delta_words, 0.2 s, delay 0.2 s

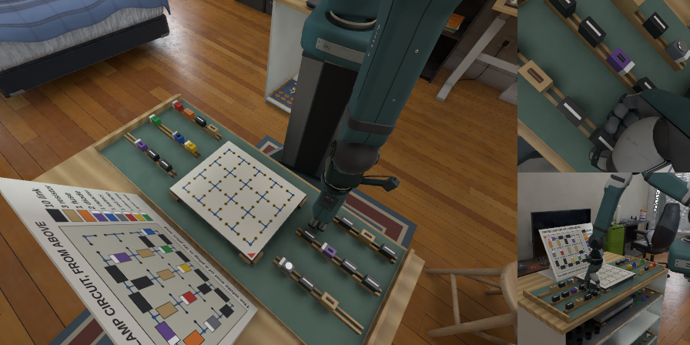R 214 556 284, 37 80 48, -49 60 -63, 11, tips 17 46 121, 23 70 100, 5 73 105. Base. Camera 599, 4 83 56, 100 -5 0

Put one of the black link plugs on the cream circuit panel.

R up 5 close 11t502510495i500499500m500499500 B500500500
